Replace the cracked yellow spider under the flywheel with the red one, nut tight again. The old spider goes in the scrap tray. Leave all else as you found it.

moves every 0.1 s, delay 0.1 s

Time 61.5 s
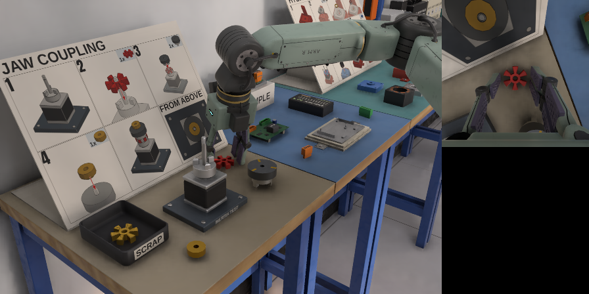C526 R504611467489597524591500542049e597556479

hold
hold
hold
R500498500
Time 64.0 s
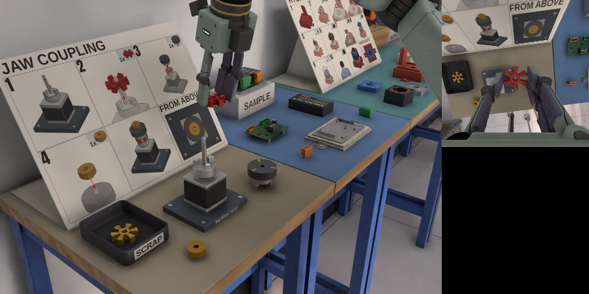C526 R499568445482596520573499568041e587535472

R492503463499492500500
R495511476499495500500
R498517489500498500500
R500516497
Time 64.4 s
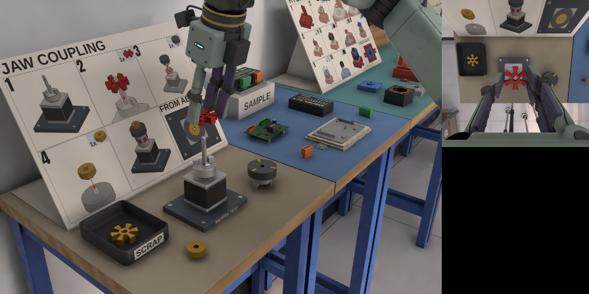C526 R496570429480597517565500576041e579533470

R500512499e499509504
R500509501
R500508501
R500505500
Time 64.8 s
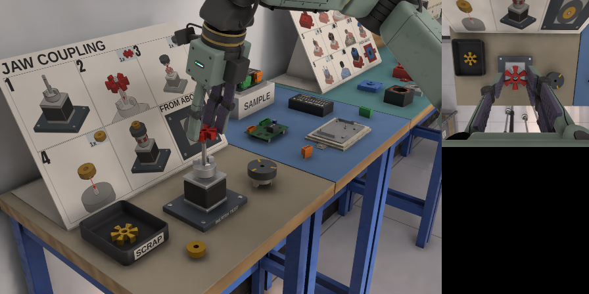C526 R496576428480597517565500576041e578536471

hold
hold
hold
R500507500
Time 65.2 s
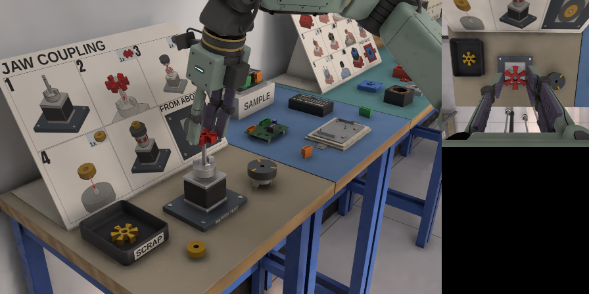C526 R496577428480597517565500576041e578536471

R500514500
R500518500500499500500
R500519500
R500515500
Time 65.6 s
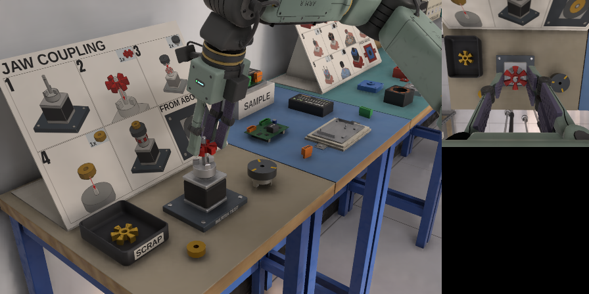C526 R496583428480597517564500577041e579538472

R500511500
R500509500
R500507500
R501505500
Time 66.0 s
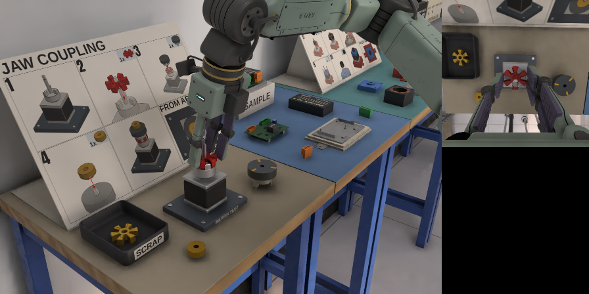C526 R496588428480597517564500577041e579541473

hold
R500501500
R500501500
R500501500500500500518
hold
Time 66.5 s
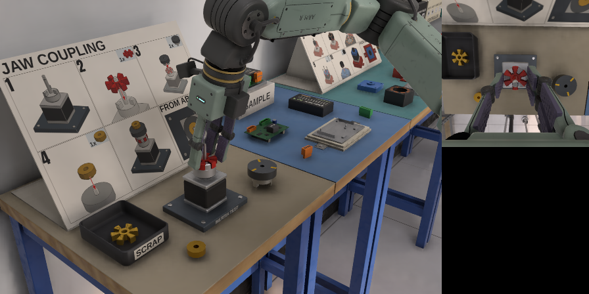C526 R496589428480597517564500577041e579541473

hold
hold
hold
hold
